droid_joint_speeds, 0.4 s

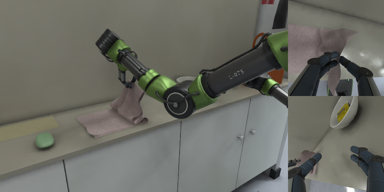R joints 8 3 106 91 -61 77, 638 -112 85, 74 52 -42, 0 -63 -77, 70, tips 0 -44 145, 12 43 147, -12 43 147. L joints 22 46 77 61 -112 94, 711 340 154, 30 -19 -93, 0 -98 20, 0, tips 0 13 145, 12 -2 147, -12 -3 146. Torso joints 530. Camera -109 766 436, 80 -49 -35, -53 -85 -1

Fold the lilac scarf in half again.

[0.00, 0.00, 0.00, 0.00, 0.00, 0.00, 0.45, 0.000, 0.000, 0.000, 0.000, 0.000, 0.000, 0.000, 0.000, 0.000, -0.35, -0.03, 0.16, -0.15, 0.06, 0.34, 1.00, 0.000, 0.000, 0.000, 0.000, 0.000, 0.000, 0.000, 0.000, 0.000, 0.000]
